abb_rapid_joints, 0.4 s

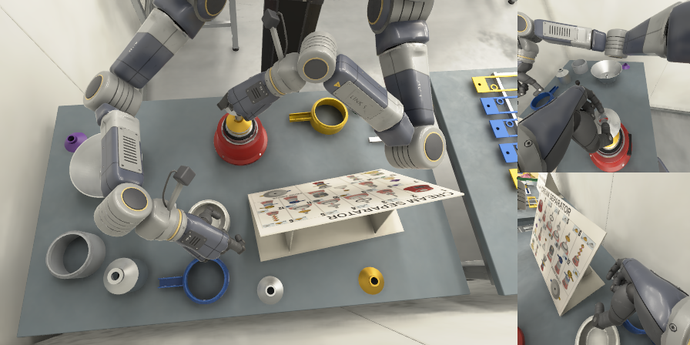R joints 35 70 -63 67 98 -81 -15, 543 -102 172, -37 29 -88, 64 77 -2, 32, tips 16 14 108, 15 79 109, 6 44 74, -10 40 66, -21 39 60. L joints 12 67 -69 123 65 -76 63, 247 -120 224, -38 -31 -87, -65 76 1, 11, tips 16 -28 107, 18 -63 108, 7 -45 63, -10 -43 56, -22 -41 51. Torso joints 534. Base. Camera 626 -42 791, -33 -1 -94, -9 100 2
T_ROB_R: MoveAbsJ [35.3,70.1,-63.1,67.5,97.7,-81.1,-14.9], vmax, fine, tool0;
T_ROB_R: g_MoveTo 32.4;
T_ROB_R: Set_thumb [15.5,14.1,108.4];
T_ROB_R: Set_index [15.5,79.2,109.4];
T_ROB_R: Set_middle [6.2,43.8,74.1];
T_ROB_R: Set_ring [-9.8,40.2,65.8];
T_ROB_R: Set_little [-21.4,39.1,59.7];
T_ROB_L: MoveAbsJ [12.2,67.2,-69.5,123.5,64.8,-76.4,62.7], vmax, fine, tool0;
T_ROB_L: g_MoveTo 11.3;
T_ROB_L: Set_thumb [16.2,-27.6,106.9];
T_ROB_L: Set_index [17.6,-63.1,108.5];
T_ROB_L: Set_middle [6.7,-44.8,62.9];
T_ROB_L: Set_ring [-10.0,-43.0,55.7];
T_ROB_L: Set_little [-21.8,-41.5,51.0];
Set_torso [534.2];
Set_base [0.0,0.0,0.0];

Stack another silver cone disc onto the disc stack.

T_ROB_R: MoveAbsJ [35.3,69.9,-63.2,67.4,97.6,-81.0,-15.0], vmax, fine, tool0;
T_ROB_R: g_MoveTo 32.7;
T_ROB_R: Set_thumb [15.2,13.8,108.5];
T_ROB_R: Set_index [15.4,79.3,109.4];
T_ROB_R: Set_middle [6.2,43.8,74.2];
T_ROB_R: Set_little [-21.0,39.2,59.1];
T_ROB_L: MoveAbsJ [17.9,57.7,-82.0,123.1,54.0,-69.2,57.9], vmax, fine, tool0;
T_ROB_L: g_MoveTo 0.0;
T_ROB_L: Set_thumb [16.3,-29.8,105.1];
T_ROB_L: Set_index [18.7,-57.2,105.9];
T_ROB_L: Set_middle [6.6,-45.0,63.4];
T_ROB_L: Set_ring [-10.2,-43.3,55.5];
T_ROB_L: Set_little [-21.4,-41.4,51.0];
Set_torso [535.8];
